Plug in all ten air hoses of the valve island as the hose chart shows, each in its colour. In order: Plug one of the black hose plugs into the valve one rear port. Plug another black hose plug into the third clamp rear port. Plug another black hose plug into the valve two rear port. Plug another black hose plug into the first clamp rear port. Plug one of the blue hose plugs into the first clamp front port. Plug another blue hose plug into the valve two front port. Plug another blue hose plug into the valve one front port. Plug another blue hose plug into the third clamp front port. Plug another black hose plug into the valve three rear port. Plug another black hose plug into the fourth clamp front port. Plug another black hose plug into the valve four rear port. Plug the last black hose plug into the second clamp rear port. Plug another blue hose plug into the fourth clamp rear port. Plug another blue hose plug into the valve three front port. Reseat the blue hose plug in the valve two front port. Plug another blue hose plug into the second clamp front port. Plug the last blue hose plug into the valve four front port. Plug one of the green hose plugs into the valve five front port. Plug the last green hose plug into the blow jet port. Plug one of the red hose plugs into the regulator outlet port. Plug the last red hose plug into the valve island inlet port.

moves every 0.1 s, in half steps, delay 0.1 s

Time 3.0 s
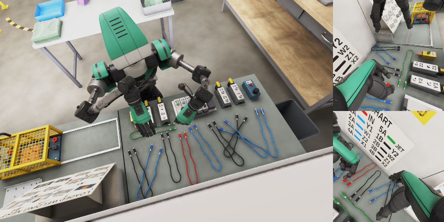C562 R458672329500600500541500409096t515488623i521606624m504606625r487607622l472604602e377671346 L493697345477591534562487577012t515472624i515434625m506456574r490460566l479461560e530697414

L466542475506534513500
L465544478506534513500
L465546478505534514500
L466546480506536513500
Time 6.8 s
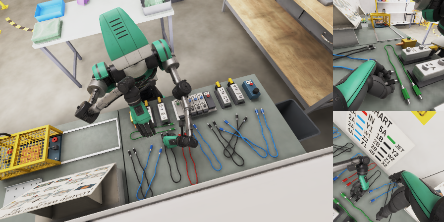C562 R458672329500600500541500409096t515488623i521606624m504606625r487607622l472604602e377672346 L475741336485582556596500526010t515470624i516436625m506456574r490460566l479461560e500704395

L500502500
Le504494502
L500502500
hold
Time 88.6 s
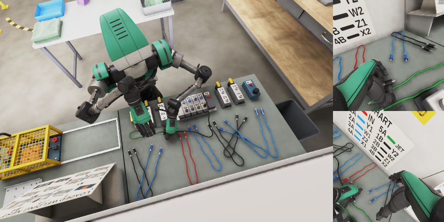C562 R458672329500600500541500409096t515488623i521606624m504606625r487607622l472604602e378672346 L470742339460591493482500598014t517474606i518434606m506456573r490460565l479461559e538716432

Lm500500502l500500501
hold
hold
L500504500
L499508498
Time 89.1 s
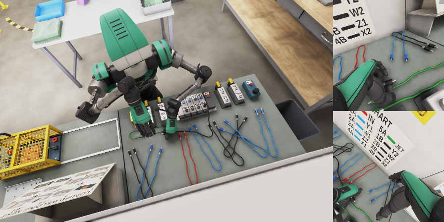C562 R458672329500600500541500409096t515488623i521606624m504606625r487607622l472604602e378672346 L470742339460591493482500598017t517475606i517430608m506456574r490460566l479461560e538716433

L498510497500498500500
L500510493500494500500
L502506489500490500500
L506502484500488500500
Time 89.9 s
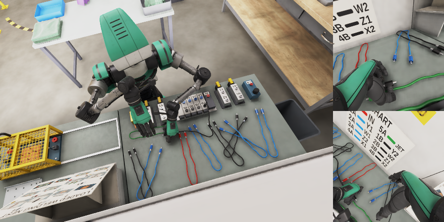C562 R458672329500600500541500409096t515488623i521606624m504606625r487607622l472604602e378672346 L472744334461591488471500596017t517476606i517430608m506456574r490460566l479461560e535717429

L507500485500484500500
L505500487500486500500t499500500
L506500488499488498500
L503500491500490500500
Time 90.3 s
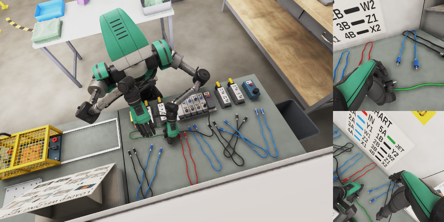C562 R458672329500600500541500409096t515488623i521606624m504606625r487607622l472604602e378672346 L473744331462591485461499592017t517476606i517430608m506456574r490460566l479461560e534718427

L503502493500494500500
L501504494
hold
hold
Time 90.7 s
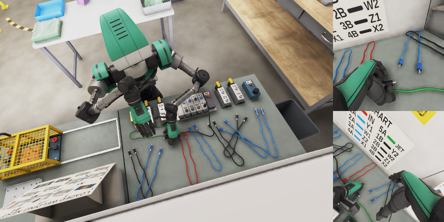C562 R458672329500600500541500409096t515488623i521606624m504606625r487607622l472604602e378672346 L473745329463591483458500591017t517476606i517430608m506456574r490460566l479461560e533718426

hold
L500502500t501500500
L500504500
L500506500
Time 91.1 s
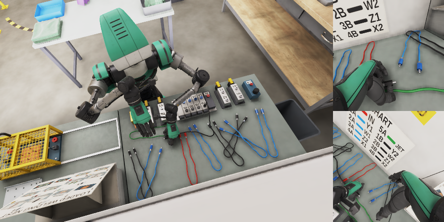C562 R458672329500600500541500409096t515488623i521606624m504606625r487607622l472604602e378672346 L473745329463591483458499591017t517476606i517430608m506456574r490460566l479461560e533718426

L500508500499498498500
L500500500500500500500
L500500500500500500500t499501501
L499500498t499501501
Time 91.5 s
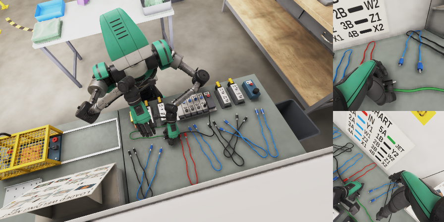C562 R458672329500600500541500409096t515488623i521606624m504606625r487607622l472604602e378672346 L474745329463591483458499591017t518475606i517430608m506456574r490460566l479461560e533718426

hold
Lt499500501
hold
hold
L500500500
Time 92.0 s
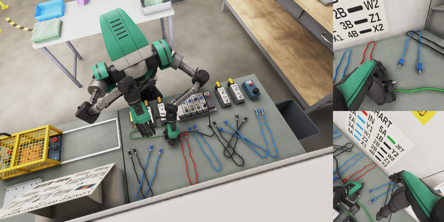C562 R458672329500600500541500409096t515488623i521606624m504606625r487607622l472604602e378672346 L474745329463591483457500591017t517476606i517430608m506456574r490460566l479461560e533718426

L501498502
L504498502
L505498504
L505500504
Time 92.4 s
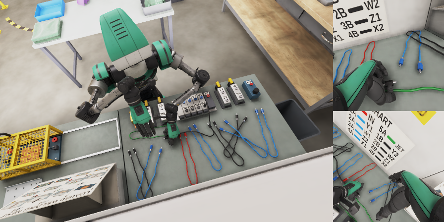C562 R458672329500600500541500409096t515488623i521606624m504606625r487607622l472604602e378672346 L474744330463591483457500590018t517476607i517430608m506456574r490460566l479461560e534718427

L503500505
L503502505
L501504504
L501504502t499501500
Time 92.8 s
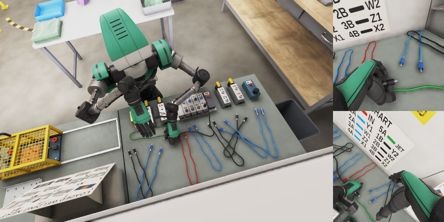C562 R458672329500600500541500409096t515488623i521606624m504606625r487607622l472604602e378672346 L475745330463591483457500590017t518475607i517430608m506456574r490460566l479461560e534718428

L501504502t498501500
hold
Lt498501500
hold
Lt499498500i500503500
Lt499496500i500505500
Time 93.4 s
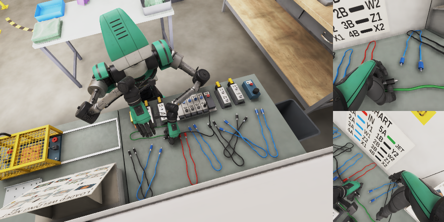C562 R458672329500600500541500409096t515488623i521606624m504606625r487607622l472604602e378672346 L475745331463591483457500590017t518475606i517430608m506456574r490460566l479461560e534718428

Lt500496501
Li501505500
Lt500497500i501505500
Li501505500
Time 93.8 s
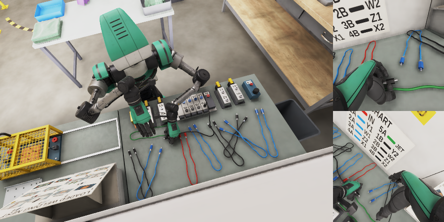C562 R458672329500600500541500409096t515488623i521606624m504606625r487607622l472604602e378672346 L475745331463591483457500591012t518472606i518435608m506456574r490460566l479461560e534718428

Lt499497500i500505500
Lt499497500i500505500
Lt499496500i500505500
Lt499496500i500505500
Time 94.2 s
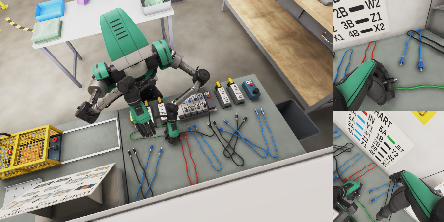C562 R458672329500600500541500409096t515488623i521606624m504606625r487607622l472604602e378672346 L475745331463591483458500591005t518469606i518442608m506456574r490460566l479461560e534718428

Lt500497499i501504498m500500499r500500499
Lt500489495i502510494m500500497r500500497l500499498
Lt501483491i503516489l501500497
Lt501482490i504517489m500500497r500500497
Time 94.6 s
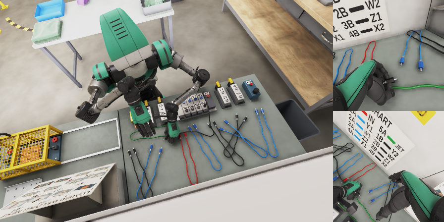C562 R458672329500600500541500409096t515488623i521606624m504606625r487607622l472604602e378672346 L475745331463591483458500591003t518468607i518443609m506456573r490460565l479461559e534718428

Lm500500497r500500497l501499497
Li503518488m500500497r500500497l501500497
Lt501482489m500500497r500500497
Lm500500497r500500497l500500498
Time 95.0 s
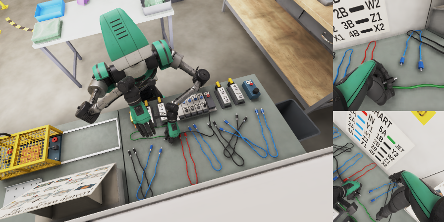C562 R458672329500600500541500409096t515488623i521606624m504606625r487607622l472604602e378672346 L475745331463591483458500591003t519467607i519443609m507456569r490460561l479460555e534718428

hold
L499502498m500500497r500499497l500500498
L499498498
L499492498m500500497l500499498
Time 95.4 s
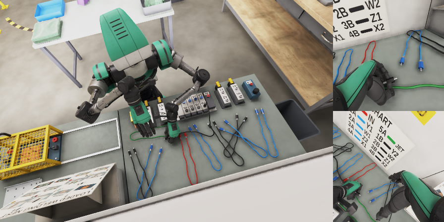C562 R458672329500600500541500409096t515488623i521606624m504606625r487607622l472604602e378672346 L475745331463591483457500591003t518467607i519443609m507456565r490460558l479460552e534718428

L499484498
L500478500t500486492i502514491m500499498r499499499
L498474501t500491495i501510495l500499499
L500476500m500499499r500499499
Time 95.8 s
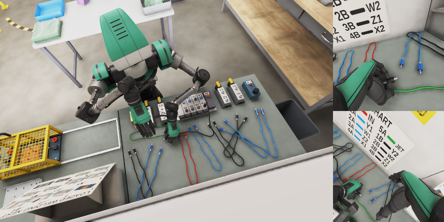C562 R458672329500600500541500409096t515488623i521606624m504606625r487607622l472604602e378672346 L475741331463591483457500590003t518467607i519443609m507456563r490459556l479459551e534717427

L500476500r500498499
L500484500
hold
L500498500
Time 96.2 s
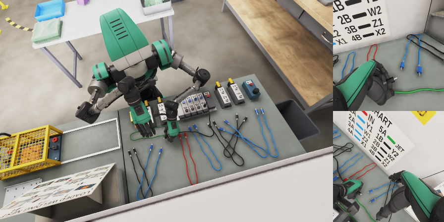C562 R458672329500600500541500409096t515488623i521606624m504606625r487607622l472604602e378672346 L475738331463591483458500591003t518467607i518443609m507455562r490457556l478459551e534716426

hold
hold
L502500496500504500500
L503500491500508500500
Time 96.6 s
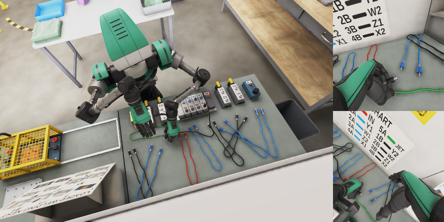C562 R458672329500600500541500409096t515488623i521606624m504606625r487607622l472604602e378672346 L475738330463591483458500591003t518467607i518443609m507455562r490457556l478459551e534716426

L504500485499514498500
L504502481499520498500
L504504481499522498500
L504506481500520500500
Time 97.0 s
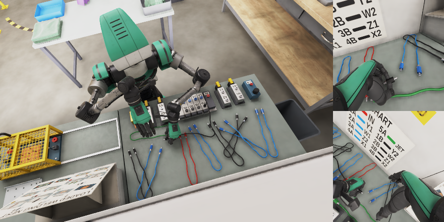C562 R458672329500600500541500409096t515488623i521606624m504606625r487607622l472604602e378672346 L476738327462592488470500595003t518467607i518443609m507455562r490457556l478459551e534716425

L505508482500520500500
L504510485500520500500
L503512486499520498500
L503514486499518498500
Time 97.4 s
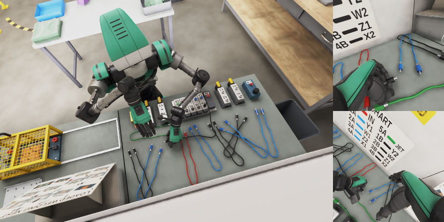C562 R458672329500600500541500409096t515488623i521606624m504606625r487607622l472604602e378672346 L476740324461592493483500599003t518467607i518443609m507455562r490457556l478459551e533716424

L502516489500512500500
L503518493e499498498
L501514497
L502508499
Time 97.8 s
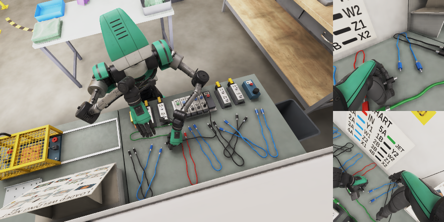C562 R458672329500600500541500409096t515488623i521606624m504606625r487607622l472604602e378672346 L477744322461592496489500599003t518467607i518443609m507455562r490457556l478459551e532716423

hold
L500502500
Lt499491495i502510494
hold
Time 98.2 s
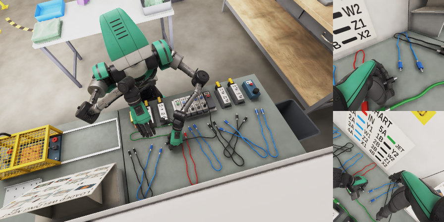C562 R458672329500600500541500409096t515488623i521606624m504606625r487607622l472604602e378672346 L477744322461592495489500599003t518467607i518443609m507455562r490457556l478459551e532716423

hold
Lt499495497i501505497
L498500501t501500500i500501500
L497502499t500501500i500499500
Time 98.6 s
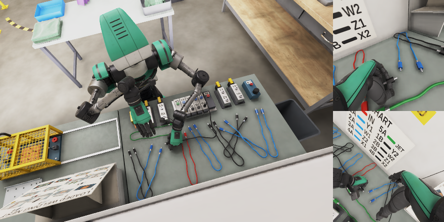C562 R458672329500600500541500409096t515488623i521606624m504606625r487607622l472604602e378672346 L477744322461592495488500599004t518467608i518443609m507455562r490457556l478459551e532716423

L497504499t500502500i500498500
Lt500503501i500497500
L500506500t500504501i500497500
L500506500t500506501i499492499m500501504r500501504l500501501
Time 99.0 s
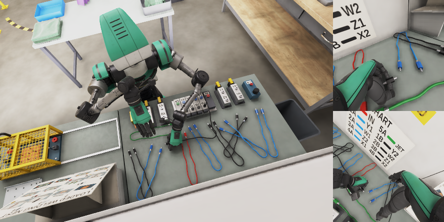C562 R458672329500600500541500409096t515488623i521606624m504606625r487607622l472604602e378672346 L476745322461592495489500599008t519471608i518440609m507455562r490457556l478459551e532716423

L500506500t499504500i499494499m500501506l500502505
L501506502t498502499i499496499m500500507r500502507l500501504
L499506503t498501498m500500506r500500504l501501506
L500498500i500501500m500500506r500499503
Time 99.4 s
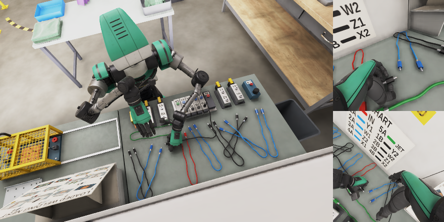C562 R458672329500600500541500409096t515488623i521606624m504606625r487607622l472604602e378672346 L476746322461592495489500599013t518473607i517435608m507456570r490459562l478460555e532717423

Lt498501499i500501500r500500502l501501504
Lt499500500r500500502l500500502
Lt500498501
Lt501497500r500501501l500500501
Lt501497500r500501501
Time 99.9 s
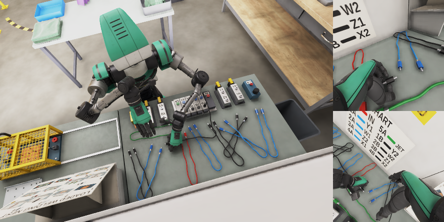C562 R458672329500600500541500409096t515488623i521606624m504606625r487607622l472604602e378672346 L476746322461592495489500599012t517473606i517435608m507456574r490458564l479461559e532717423

hold
Lr500501501
hold
Lt500498500i501504500
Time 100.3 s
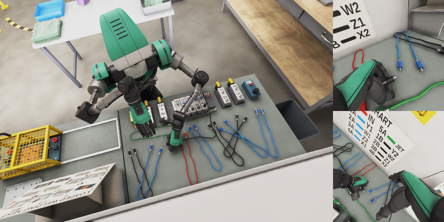C562 R458672329500600500541500409096t515488623i521606624m504606625r487607622l472604602e378672346 L476746322461592495489500599010t518470606i517435608m507456574r490460566l479461560e532717423

L498502501t500496500i501505500
Li501505500
Lt500497500i500505500
L498500501t500498499i500504498
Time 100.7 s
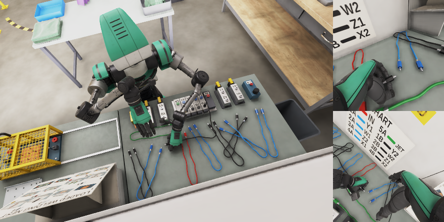C562 R458672329500600500541500409096t515488623i521606624m504606625r487607622l472604602e378672346 L476746322461592495488500599005t518468606i518439608m507456574r490460566l479461560e532717423

Lt501491495i502510494m500500498r500500498l500500498
Lt502484491i504515490m500500497r500500497l501500497
Lt501488494i502512494m500500497
Lt501493497i501506498m500500497r500500497l501499497
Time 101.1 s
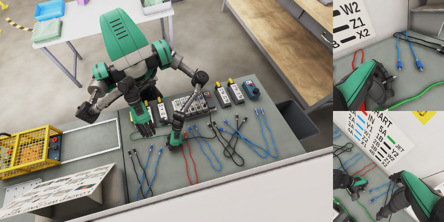C562 R458672329500600500541500409096t515488623i521606624m504606625r487607622l472604602e378672346 L476746322461592495488500599002t517467605i519443606m507456571r490460564l479461558e532717423

Lm500500497r500500497
Lm500500497l500500498
Lm500500497r500500497l500500498
L500494500
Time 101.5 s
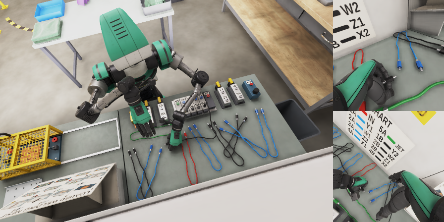C562 R458672329500600500541500409096t515488623i521606624m504606625r487607622l472604602e378672346 L476746322461592495488500599003t518467606i519442607m507456568r490460561l479460555e532717423

L500484500i501507497m500500497r500499497l500499498
L498474501
L497466502m500500497r500499498l500499498
L496462505
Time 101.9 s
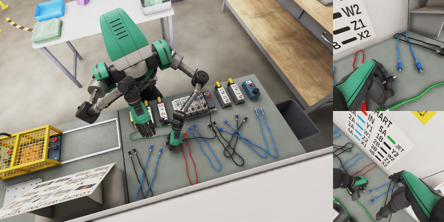C562 R458672329500600500541500409096t515488623i521606624m504606625r487607622l472604602e378672346 L476743322461592495488500599003t518467606i518442607m507456565r490459558l479460553e532715423

L496462508
L497468509m500499499r499499499l500499499
L497474509
L497480509
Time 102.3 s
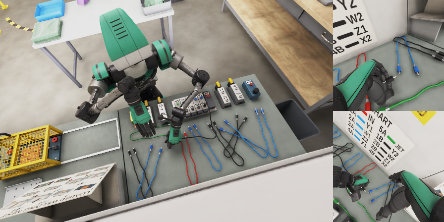C562 R458672329500600500541500409096t515488623i521606624m504606625r487607622l472604602e378672346 L475736323461592495488500599003t518467606i518442607m507456563r490459557l478459551e533713422

L496486508r500498499
L498492504
hold
hold
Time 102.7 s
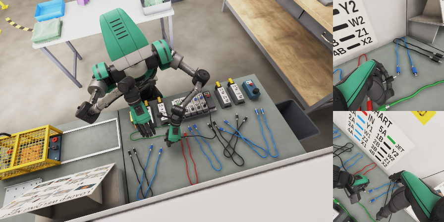C562 R458672329500600500541500409096t515488623i521606624m504606625r487607622l472604602e378672346 L475734324461592495488500599003t518467606i518442607m507455563r490457556l478458551e533713422

hold
hold
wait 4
Lt501494497i501506498
hold
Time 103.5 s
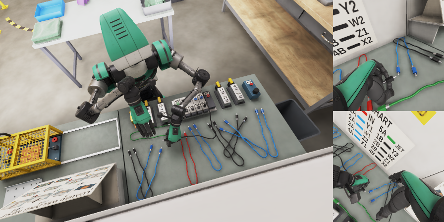C562 R458672329500600500541500409096t515488623i521606624m504606625r487607622l472604602e378672346 L475734324461592495488500599003t518467606i518442607m507455563r490457556l478458551e533713422

hold
L497490517i501507497
L493484532t500493496
L492482535
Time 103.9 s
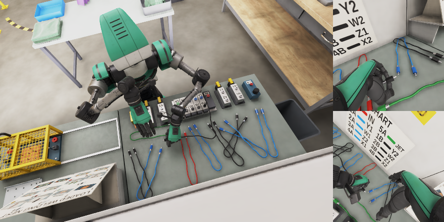C562 R458672329500600500541500409096t515488623i521606624m504606625r487607622l472604602e378672346 L474733326461592495488500599003t518467606i518442607m507455563r490457556l478458551e534712424

L494488526t501493496
L495492513
hold
hold
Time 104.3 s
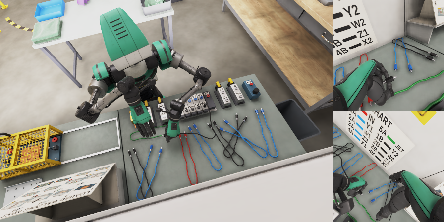C562 R458672329500600500541500409096t515488623i521606624m504606625r487607622l472604602e378672346 L473731331461592495488500599003t517467606i518442607m507455563r490457556l478458551e535712426

L501500502
hold
hold
hold
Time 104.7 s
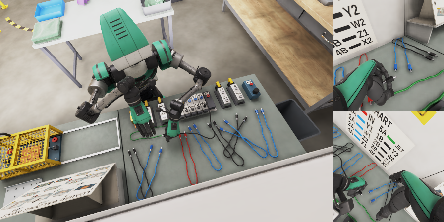C562 R458672329500600500541500409096t515488623i521606624m504606625r487607622l472604602e378672346 L473731331461592495489500599003t517467606i518442607m507455563r490457556l478458551e535712426

hold
L500498500
R499490503e495488503 L500490500e497494499
R498476504e490468510 L498476501499500498500e488490501
R496458505497500499500e485446517 L498458501e482482505
R497446507e485436520 L498446504e477472506
R497440507e489432522 L499440503499500498500e477466506
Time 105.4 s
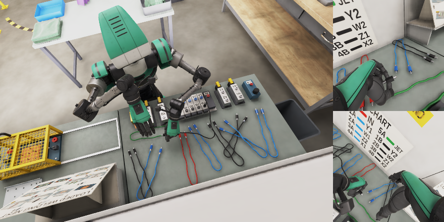C562 R458667329500600499542499409096t515488623i521606624m504606625r487607622l472604602e376663349 L473725331461592495489501599003t517467606i518442607m507455563r490457556l478458551e532709426

R499444503e490436521 L498444501e477464506
R500452500e491442518 L500454500e480462506
R501458497e493448517 L500458500e481462508
R499458498e493448517 L500458500e482462510
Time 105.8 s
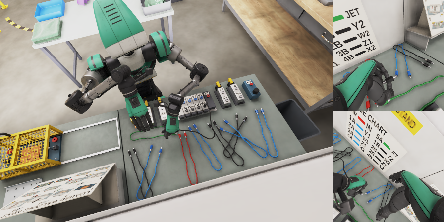C562 R457656330500600499542499409096t515488623i521606624m504606625r487607622l472604602e374651353 L473714331462592495489501599003t517467606i518442607m507455563r490457556l478458551e528701427

R500456500e493448517 L500456500e481458508
R500454500e494446516 L498456501e483458507
R502458499e494450516 L500458500e483460507
R502460499e495450513 L500458500e483462507
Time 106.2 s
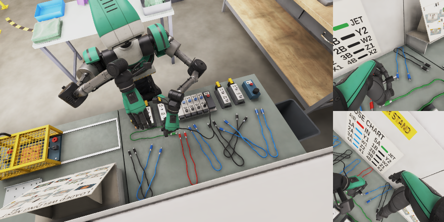C562 R457646330500600499542499409096t515488623i521606624m504606625r487607622l472604602e373640356 L473705331462592495489501599003t517466606i518442607m507455563r490457556l478458551e525693429

R502458499e496450515 L502458499e482462505
R500458500e495450513 L500460500e482462505
R499462498e495452513 L500462500501500502500e482464505
R501468497502500499500e495454511 L500466500e479468505
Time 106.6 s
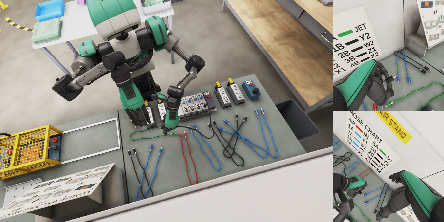C562 R458638330500600499542499409096t515488623i521606624m504606625r487607622l472604602e372630359 L473697331462592495489501599003t517466606i518442607m507455563r490457556l478458551e521685430

R501478497e494462509 L500478500e480478506
R501492497 L499492498
Lt501493497i502508496
L502504499
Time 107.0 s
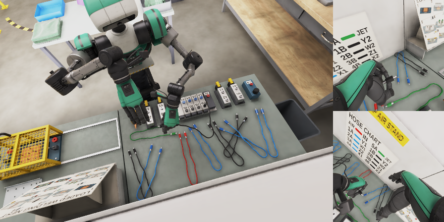C562 R458635329500600500542500409096t515488623i521606624m504606625r487607622l472604602e371625360 L473693331461592495489501599003t518466606i518442607m507455563r490457556l478458551e518682431

hold
R501494502
hold
hold
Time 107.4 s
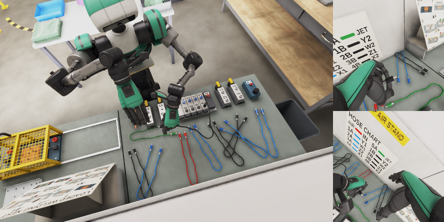C562 R458635329500600500541500409096t515488623i521606624m504606625r487607622l472604602e372625360 L473693331461592495489501599003t517467607i520443607m507455563r490457556l478458551e518683431

hold
hold
hold
hold
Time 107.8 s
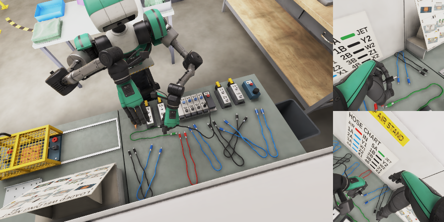C562 R458635329500600500541500409096t515488623i521606624m504606625r487607622l472604602e372625360 L473693331461592495489501599003t517467607i520443607m507455563r490457556l478458551e518682431

hold
hold
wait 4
L498498504497504495500
L497498509493508490500
